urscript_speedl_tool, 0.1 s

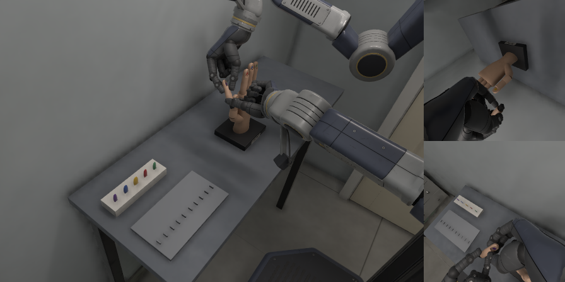R 74 425 628, 23 74 -63, -81 51 30, 3, tips 15 38 123, 25 59 126, 5 54 123, -10 40 63, -21 39 57. L 91 446 600, -81 28 52, -59 -39 -71, 4, tips 15 -32 124, 16 -60 125, 7 -44 69, -10 -41 61, -22 -39 55. Base. Camera 650, 6 69 72, 100 -9 0

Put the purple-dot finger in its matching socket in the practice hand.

speedl(in_tool([0.000, 0.000, 0.000, 0.00, 0.00, 0.00]), a=5) # right
rq_move(255) # right
set_thumb([0.001, -0.023, 0.008]) # right
set_index([0.000, 0.000, 0.000]) # right
set_middle([0.000, 0.000, 0.000]) # right
set_ring([0.000, 0.000, 0.000]) # right
set_little([-0.009, 0.000, -0.008]) # right
speedl(in_tool([0.000, 0.000, 0.000, 0.00, 0.00, 0.00]), a=5) # left
rq_move(230) # left
set_thumb([-0.001, 0.018, 0.001]) # left
set_index([-0.011, -0.017, -0.002]) # left
set_middle([0.000, 0.000, 0.000]) # left
set_ring([0.000, 0.000, 0.000]) # left
set_little([0.000, 0.000, 0.000]) # left
set_base([0.000, 0.000, 0.00])
